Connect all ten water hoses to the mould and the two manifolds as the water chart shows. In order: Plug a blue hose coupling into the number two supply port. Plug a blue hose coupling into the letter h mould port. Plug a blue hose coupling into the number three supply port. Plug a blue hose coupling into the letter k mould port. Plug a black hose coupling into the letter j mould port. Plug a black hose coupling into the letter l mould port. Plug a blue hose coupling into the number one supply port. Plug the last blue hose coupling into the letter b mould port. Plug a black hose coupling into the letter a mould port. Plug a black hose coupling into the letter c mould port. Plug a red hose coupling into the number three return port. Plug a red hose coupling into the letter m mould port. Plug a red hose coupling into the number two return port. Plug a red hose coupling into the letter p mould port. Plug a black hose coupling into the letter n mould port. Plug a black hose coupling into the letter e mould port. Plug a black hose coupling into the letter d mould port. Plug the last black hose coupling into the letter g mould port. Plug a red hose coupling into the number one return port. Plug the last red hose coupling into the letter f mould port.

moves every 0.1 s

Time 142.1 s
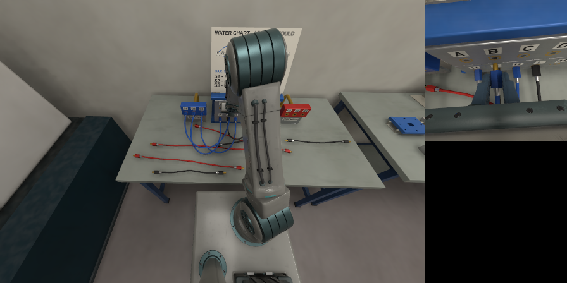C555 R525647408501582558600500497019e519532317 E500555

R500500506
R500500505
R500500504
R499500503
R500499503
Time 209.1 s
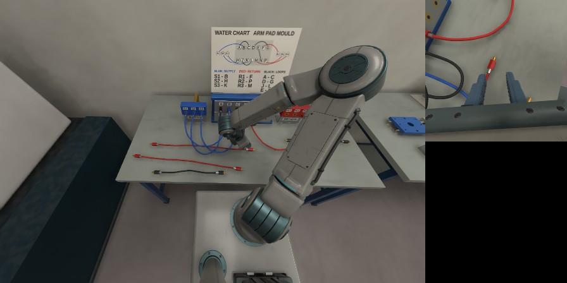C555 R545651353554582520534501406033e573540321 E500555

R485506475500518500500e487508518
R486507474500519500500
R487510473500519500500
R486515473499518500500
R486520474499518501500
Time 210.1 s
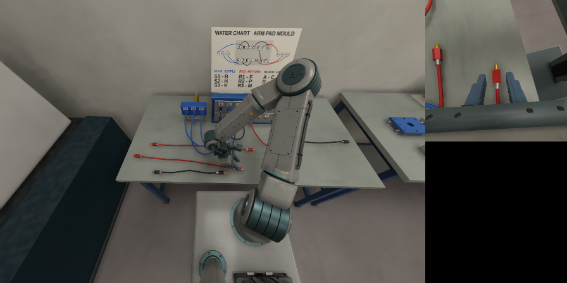C555 R533668331557582491483501401033e560556341 E500555

hold
hold
hold
R502505501
R504510501499501501500
R505516501499502501500
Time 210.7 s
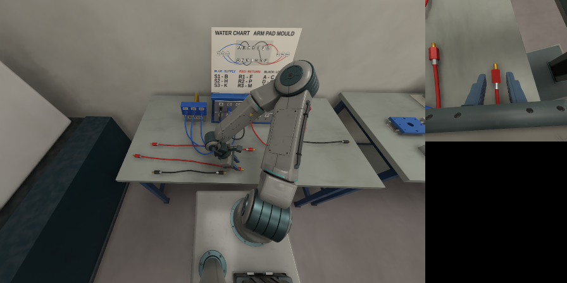C555 R534670331557582490482500402033e561558343 E500555

R505519501e503517510
R505519500
R504516499
R503512499
R501509500
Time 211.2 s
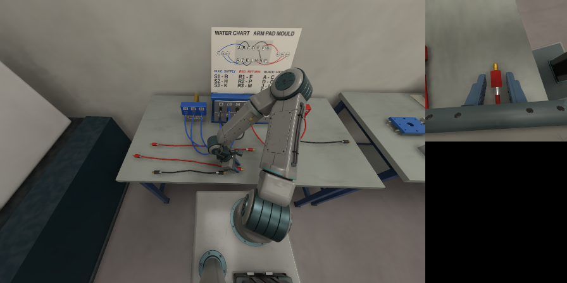C555 R536679332556582489481500402033e561565347 E500555

hold
R500502500
R500500500
R500500500500500500467
hold
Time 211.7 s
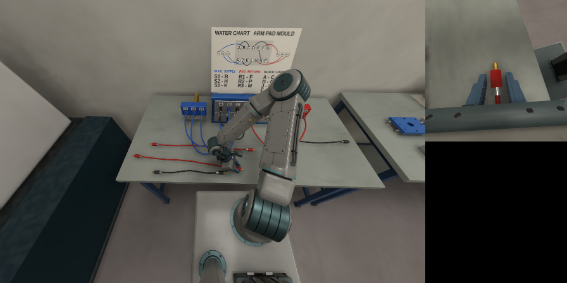C555 R536680331556582489481500402020e561566348 E500555

hold
hold
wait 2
R507492500
R515483500500499500500e515482485
R526474498501497500500
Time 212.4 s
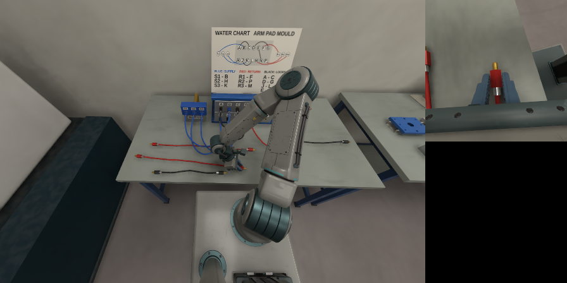C555 R540676331556582490482500402019e564563345 E500555

R535470498500496499500e527464463
R542471500500496499500
R544476503500496500500
R531485503e519479470
R513493501
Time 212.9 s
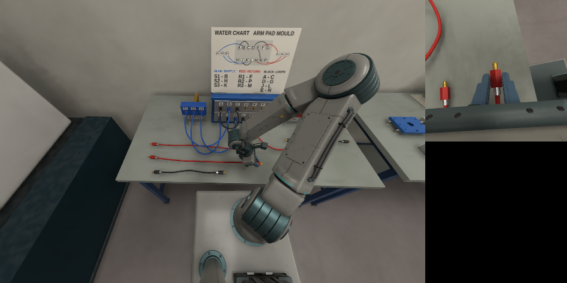C555 R558664332557582494488500401019e576546325 E500555

R501499501
hold
hold
hold
hold
R509499504
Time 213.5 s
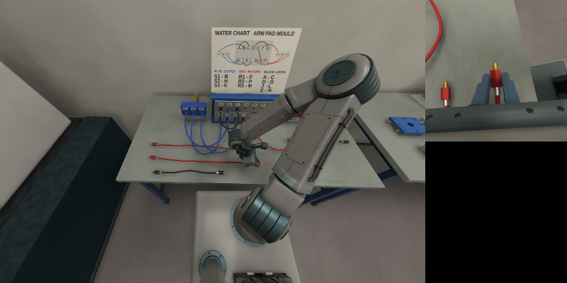C555 R558664332557582494488500401019e577546325 E500555

R520498509500499502500
R532496513500498503500
R541493514500497502500e520489467
R546490513500497500500
R548488511500497498500
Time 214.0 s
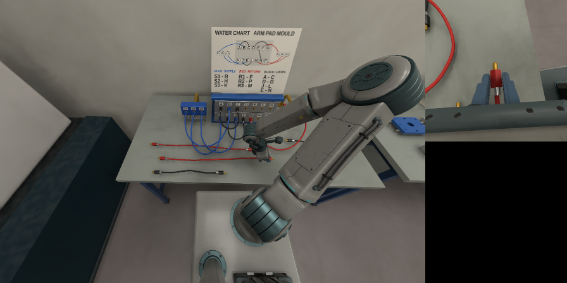C555 R575661338555584495492500400019e585541311 E500555

R548486509500497497500e509488469
R548485509500496497500
R547484510500495498500
R545482510501494499500e502488471
R543480510501494500500
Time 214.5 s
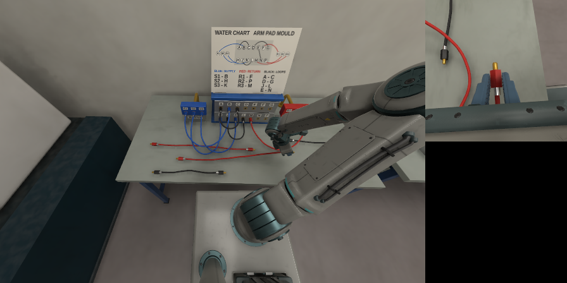C555 R600653343558582500500500400019e588535296 E500555

R543479510500493500500
R542479513500492500500
R542479514500491500500e501496479
R544479514500491500500
R545480513500491500500
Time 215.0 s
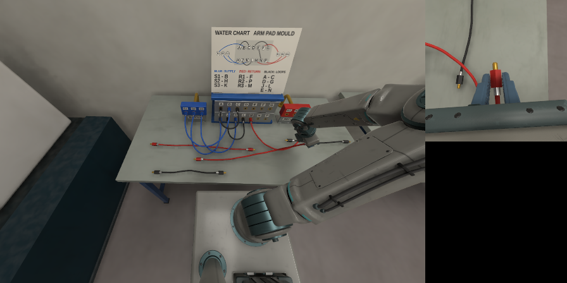C555 R622643350557582508514500401019e588531284 E500555

R544481513501491500500e508502485
R543482513501491500500
R544481515500490500500
R544481518500489499500e517511490
R543483521500487499500
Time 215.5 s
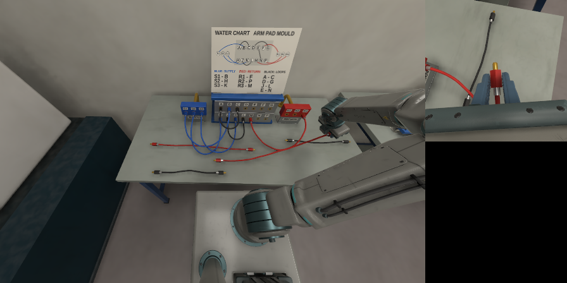C555 R646633357555582518531500405019e594534278 E500555

R539487522500484500500
R525493526500482500500
R509498527501481500500
R496501528501480500500
R490503525500480500500
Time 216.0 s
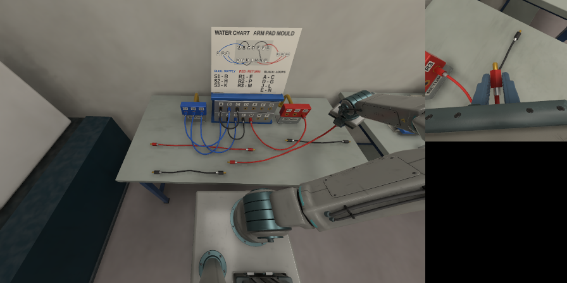C555 R656630370546582534559500420019e604542275 E500555

R486506524500481500500
R484509522500481500500
R481510521500480500500
R480511521500480500500
R479513522500481500500
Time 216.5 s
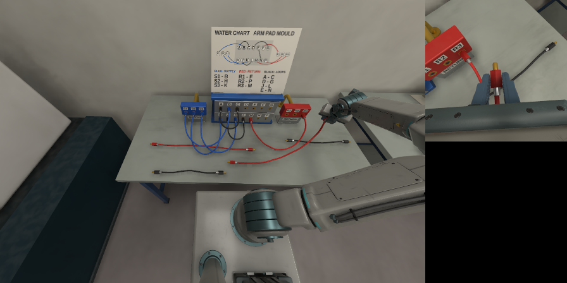C555 R647634382532582548584500445019e611550276 E500555

R478514523500481500500
R477515523500480500500
R478517523500480501500
R479525522500481501500
R481532521501482500500
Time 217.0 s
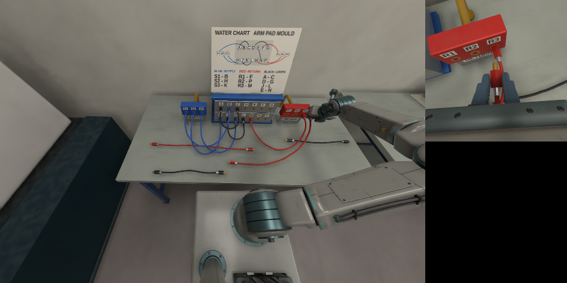C555 R636643394513582555597500478019e620565279 E500555

R484535518501485500500
R487533514500489500500
R490526509500492500500
R493518506500494500500
R497509502
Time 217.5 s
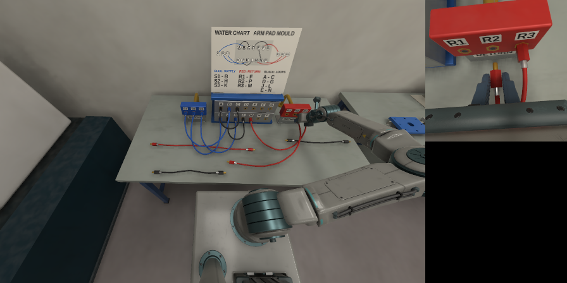C555 R630658400502582558600500496019e626579285 E500555

hold
hold
hold
hold
R500498502
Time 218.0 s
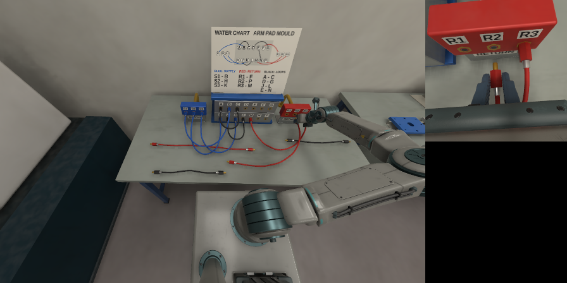C555 R630659401501582557600500498019e626579285 E500555

R500497504
R500496505
R500496505
R500496505
R500498506
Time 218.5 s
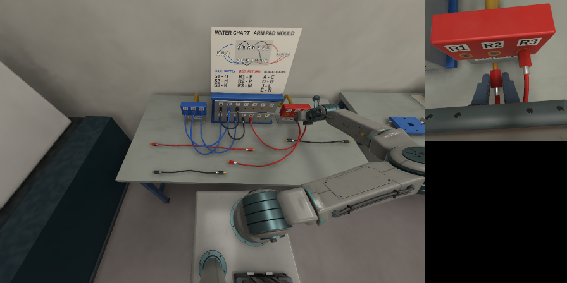C555 R630658403501582557600500498019e625580287 E500555

R501499506
R501500506
R500500506
R500499505
R500499504
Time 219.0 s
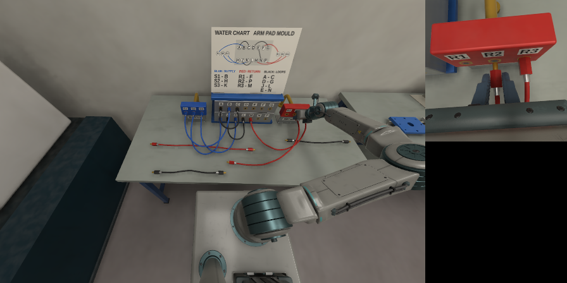C555 R630657406501582557600500498019e625581289 E500555

R500499504
R500500504
R500500503
R500499503
R501499504
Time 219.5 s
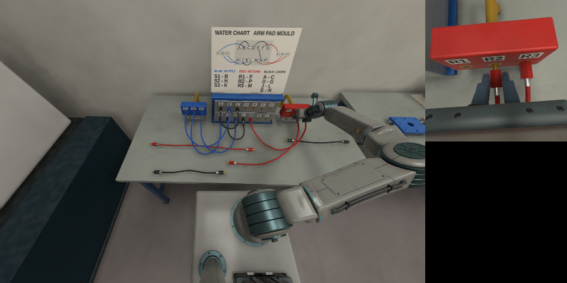C555 R630657408501582557600500498019e625582291 E500555

R501499505
R501499506e501505504
R501499508
R501499507
R501499508e500506504
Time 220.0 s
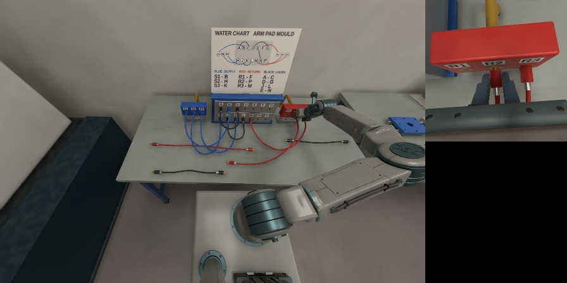C555 R630658410501583556600501498019e625584293 E500555

R501499509
R501499511
R501499512e500507506
R502499510
R502499511
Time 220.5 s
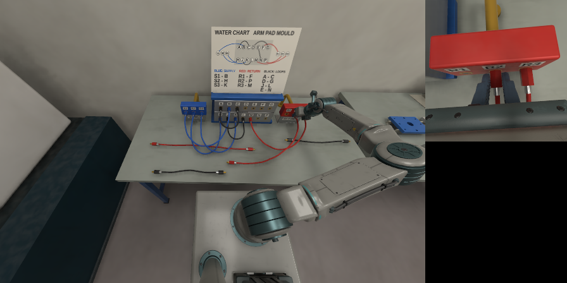C555 R630657411501583556600501498019e625586294 E500555

hold
R500500502501500500500
hold
R500500502
hold
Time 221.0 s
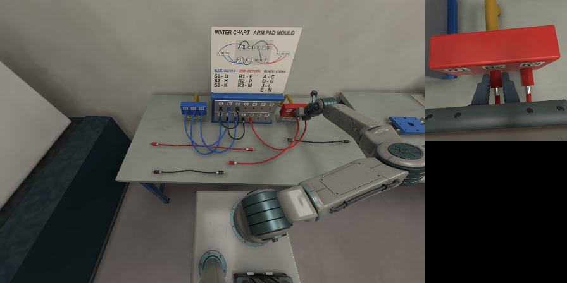C555 R630657411501583556600501498019e625585293 E500555

R500500503e501504499
hold
R500499502502500499500
hold
R501498500
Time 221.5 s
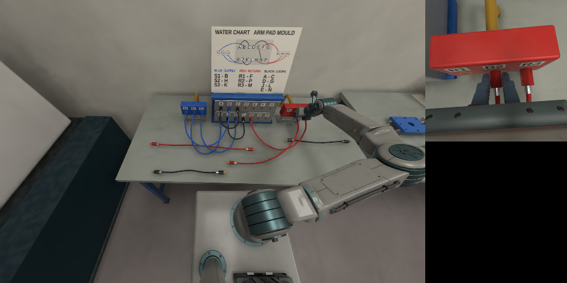C555 R630657410501583556600500498019e626586293 E500555

R501498498501500500500
R501498497
R501498496
hold
hold
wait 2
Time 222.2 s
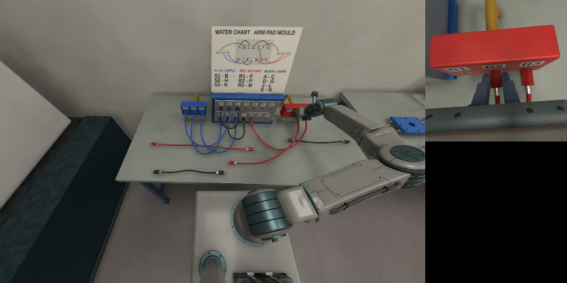C555 R630657410501582557600500498019e626586291 E500555

R501498498500500500515
R501498499500500500511
hold
R499501501
R498501502
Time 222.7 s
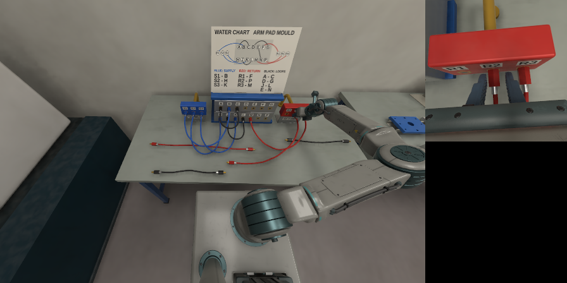C555 R630656410501582557600500498030e626586292 E500555

R498500501
hold
hold
hold
R501492496500500500504
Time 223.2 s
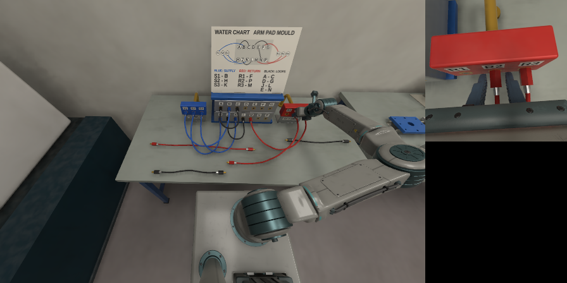C555 R630656410501582557600500498030e626586292 E500555

R501483490
R499475480
R496473472
R489479466
R481487464500499500500
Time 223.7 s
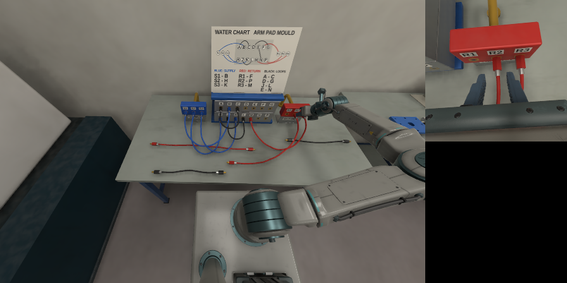C555 R629646401501582557600500498034e625576280 E500555

R473494466500497500500
R468496470500497500500
R463497474500497500500
R461498476500496500500
R459498477499496501500e492484487
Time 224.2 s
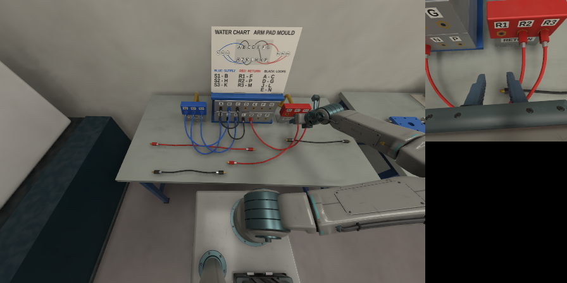C555 R611643384499582558600499503034e621565268 E500555

R460498479499497501500
R463498482500497500500
R468499485500497500500
R475500489500497501500
R482500492
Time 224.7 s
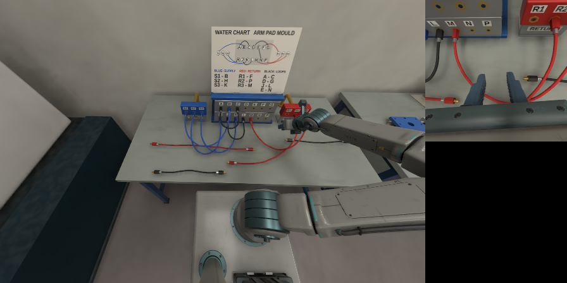C555 R594643375495582557600500508034e616557265 E500555

R491500496
R497500498
hold
hold
hold
R497501502500498499500
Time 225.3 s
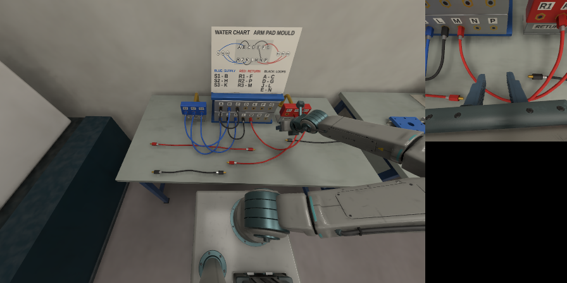C555 R591643374495582557600501508034e616556264 E500555

R491505504501495498500
R482510507502490496500e497497516
R471515509503484495500e493492525
R459519508504479494500e490489533
R449522503504474494500e487488537
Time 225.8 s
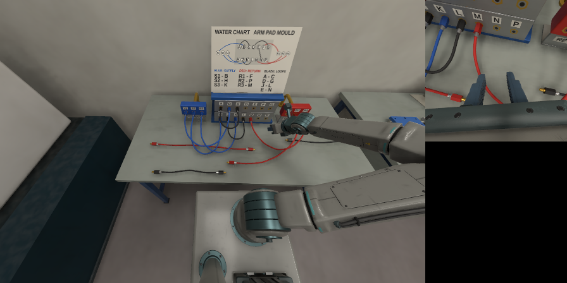C555 R579649377488580559595493530034e613553274 E500555

R441524495503469495500e483487540
R436525485502466497500e478486541
R434524473500464499500
R437523461498463500500
R445520452496464501500e469484534
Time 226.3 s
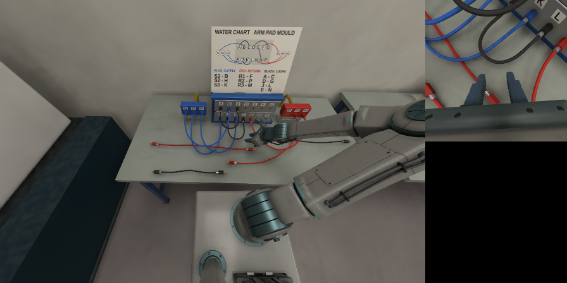C555 R547661367459580544560487579034e603547295 E500555

R455516448494466501500e468484530
R466512448492470501500
R476508453492476501500
R485505463494482501500e482492512
R492502475495488500500
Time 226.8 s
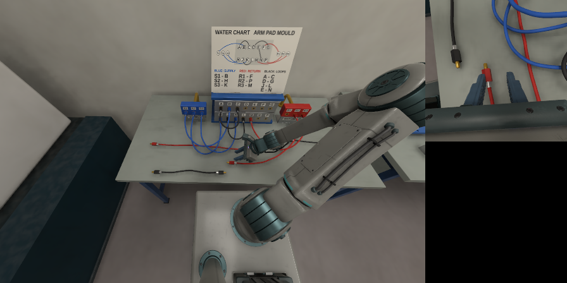C555 R531667342443582511515498599034e590541306 E500555

R497501489
R499500497
hold
hold
R500501501500500500503
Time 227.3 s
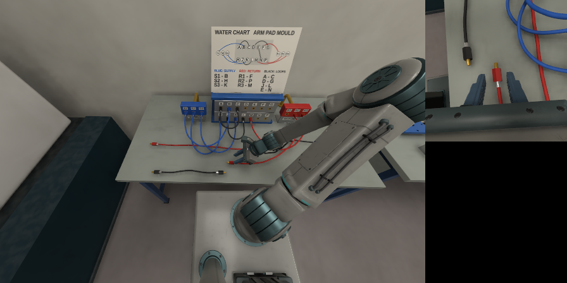C555 R530667339443582506511500599034e587540307 E500555

R498504501500499500500
R496508501500498500496
R494515501500498500500
R494520501
R495520500500499500500
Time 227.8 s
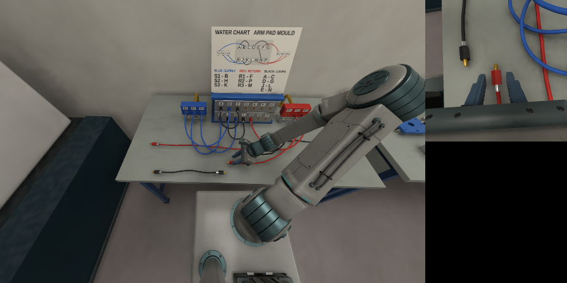C555 R528673340443582504508501600033e591546312 E500555

R496518500
R498514500
R499510500
hold
hold
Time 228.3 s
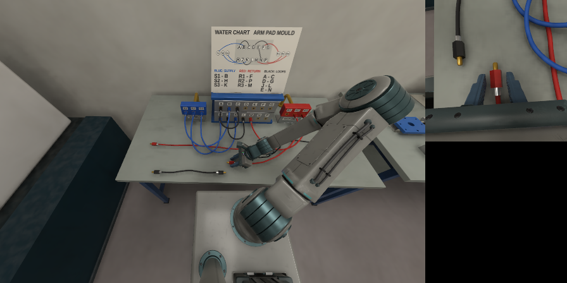C555 R526680340443582504508501600033e595554317 E500555

hold
R500500500500500500467
hold
hold
hold
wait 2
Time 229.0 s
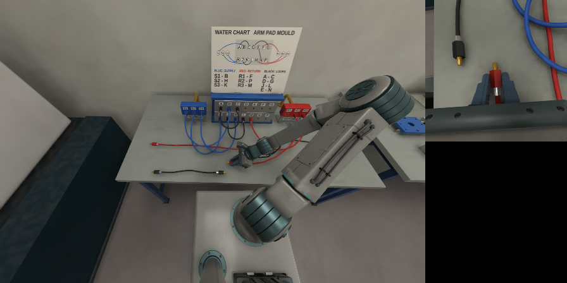C555 R526680340443582504508501600019e595554317 E500555

R501491502500501500500
R502480505500502500500
R505468510500505500500
R510462515500509500500
R519466519500514501500
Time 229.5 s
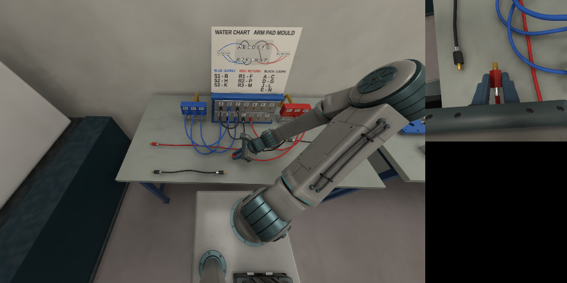C555 R530666345444582510517500598019e588541309 E500555

R526475522500517501500
R530483523500519501500
R530487522500519500500
R529490520500519500500
R530492520501519500500
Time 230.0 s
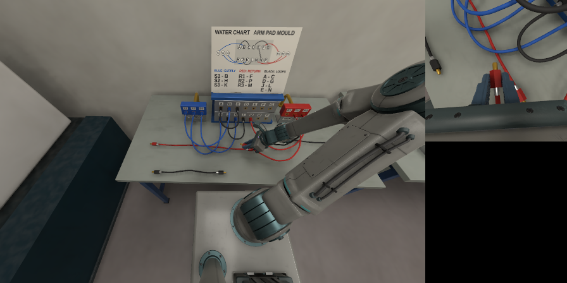C555 R545658356449582528549501587019e587535298 E500555

R529495520500519500500
R529497520500518499500
R528498520500518499500e504501496
R528500519500519500500
R528502518500519500500
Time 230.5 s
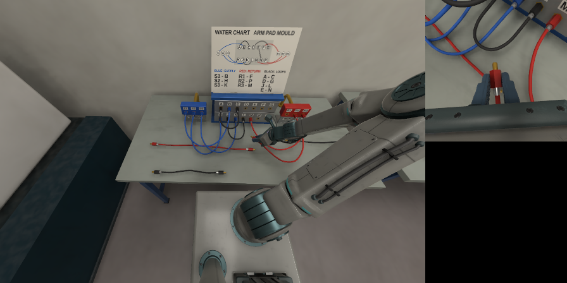C555 R560657366462582543576501565019e590535294 E500555

R528503518500519500500
R526502518500519500500
R527502517501519499500
R527504517500519499500
R527505519500519500500
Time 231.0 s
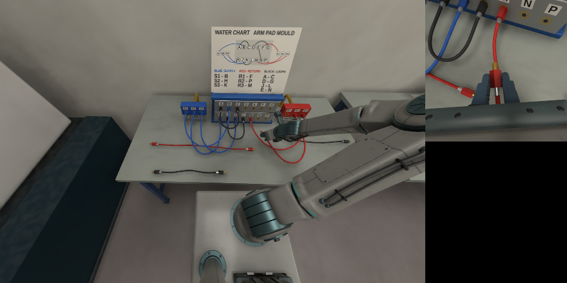C555 R574659376479582553593501536019e599542291 E500555

R524506525500519500500e529529498
R523508529500518500500
R521511535500517500500
R517514540501515499500
R513515537501512499500e513532525
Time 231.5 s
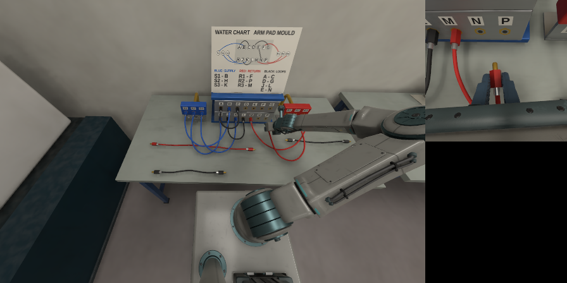C555 R584665393496582557600501507019e610557296 E500555

R510514531500509500500
R506512524500506500500
R503509517500504500500e503516513
R502505509
R501501502500501500500
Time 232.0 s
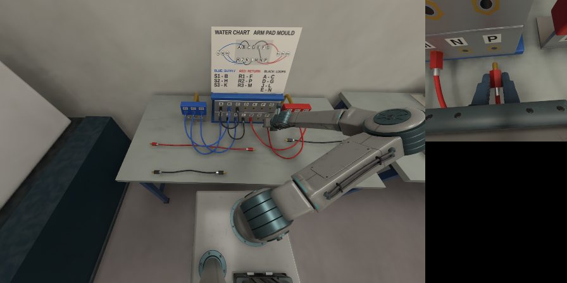C555 R587670402500582557600501498019e612566305 E500555

R500499500
hold
hold
hold
R500500500
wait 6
R501498502
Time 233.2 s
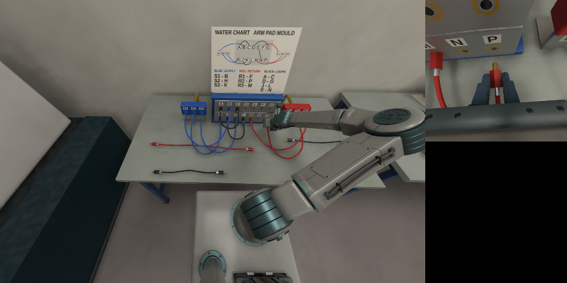C555 R587670402501582557600501498019e612566305 E500555

R501497505
R501496506
R500497506
R500499505
R501500505
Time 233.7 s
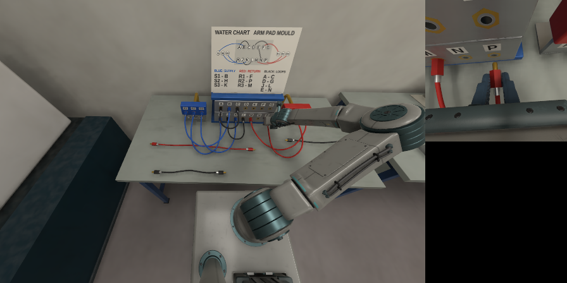C555 R587668405501582557600501498019e611565307 E500555

R501500505
R500500505
R500500505
R500500504
R500500504
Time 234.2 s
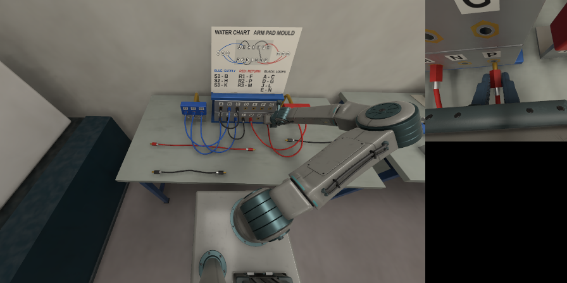C555 R588669407501582557600501498019e609565309 E500555

R500500503
R501500503
R501500503
R501500505
R502500505
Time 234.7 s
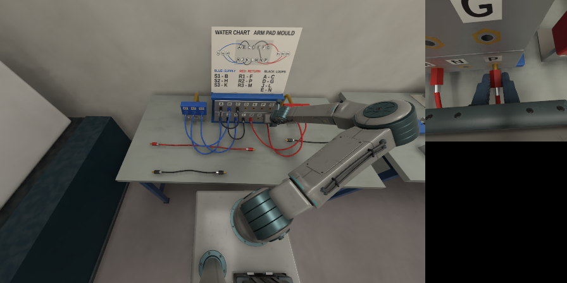C555 R588669409500582557600501498019e609565311 E500555

R502500506
R502499507
R502499507
R502499508e501505502
R502499509
